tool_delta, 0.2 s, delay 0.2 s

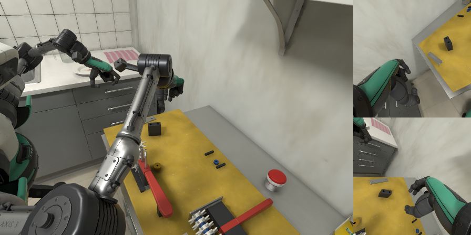R -18 344 550, 4 99 14, 26 -14 96, 38, tips 15 20 125, 24 73 125, 6 73 126, -10 40 66, -21 39 60. L -277 403 741, 0 100 0, -87 0 -49, 28, tips 16 -17 107, 16 -77 107, 6 -44 74, -10 -40 66, -22 -39 60. Base. Camera 613, 3 59 81, 100 -6 0

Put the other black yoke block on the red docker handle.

R517485494515514494501t500499500m500500500l501500500 L500500500500500500499t500500500i500501500m500500500r500500499l500500500 B500500500
